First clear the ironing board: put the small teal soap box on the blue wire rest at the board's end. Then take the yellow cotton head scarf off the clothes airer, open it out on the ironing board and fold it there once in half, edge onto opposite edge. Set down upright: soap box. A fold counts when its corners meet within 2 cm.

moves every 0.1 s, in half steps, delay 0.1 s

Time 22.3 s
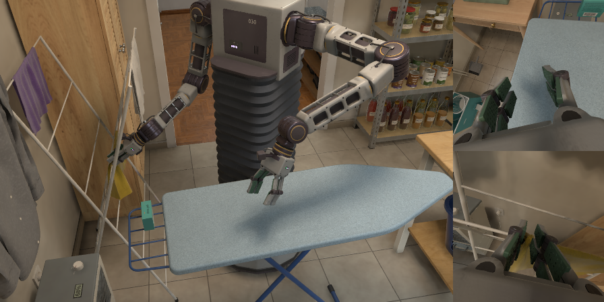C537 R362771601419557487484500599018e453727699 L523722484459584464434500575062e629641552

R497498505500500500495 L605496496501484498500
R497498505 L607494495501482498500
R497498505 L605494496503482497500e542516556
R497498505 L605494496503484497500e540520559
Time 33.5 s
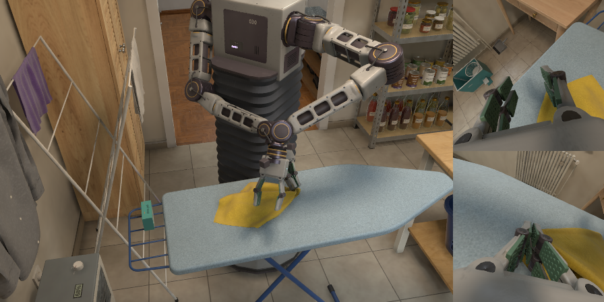C537 R552753529535558426410500457003e461711643 L521727480480579442406501533056e621640546

L415530536495492504500e410508458
L417536545496492501500e404512464
L420538547496490501500e407518469
L421538549495490504500e405528476
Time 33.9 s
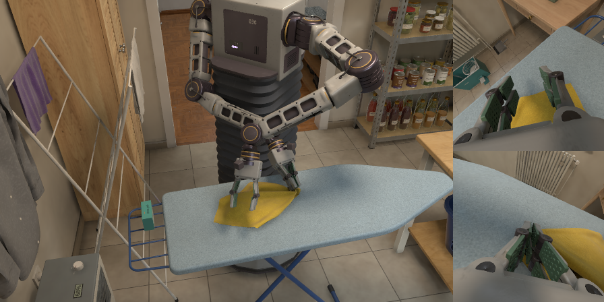C537 R552753529535558426410500457003e461711643 L503735487484577438403500526052e601641536

L422538546494492502500e405532482
L429532542496492501497e416532490
L449522532e438524495
L471512521498498501500e462514499
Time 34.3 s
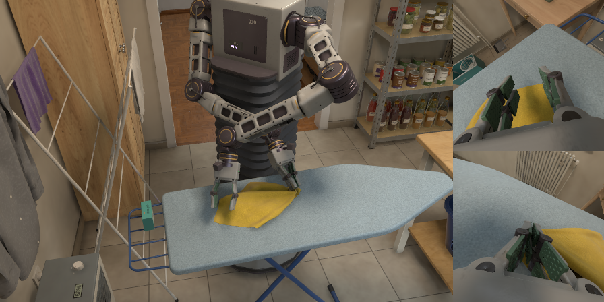C537 R552753529535558426410500457003e461711643 L486744496487575435402500519049e581648532

L487506512498498501500e479510500
Le492506500
hold
hold
